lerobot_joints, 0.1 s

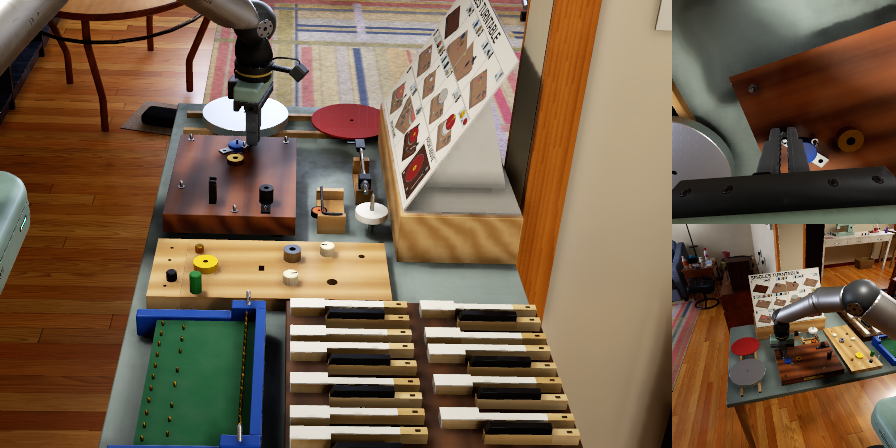R joints -57 55 -20 74 20 55 46, 490 453 826, 0 0 -100, -23 -97 0, 7. Torso joints 484. Base. Camera 542 -1275 1673, 5 86 -51, 100 -4 5
{"j1.pos": -56.5, "j2.pos": 54.6, "j3.pos": -19.8, "j4.pos": 73.6, "j5.pos": 20.0, "j6.pos": 55.1, "j7.pos": 46.0, "grip.pos": 7, "t1.pos": 484.5, "forward.pos": 0.0, "left.pos": 0.0, "turn_left.pos": 0.0}

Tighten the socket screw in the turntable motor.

{"j1.pos": -56.1, "j2.pos": 54.5, "j3.pos": -19.3, "j4.pos": 73.6, "j5.pos": 19.5, "j6.pos": 55.0, "j7.pos": 44.2, "grip.pos": 20, "t1.pos": 484.5, "forward.pos": 0.0, "left.pos": 0.1, "turn_left.pos": 0.0}
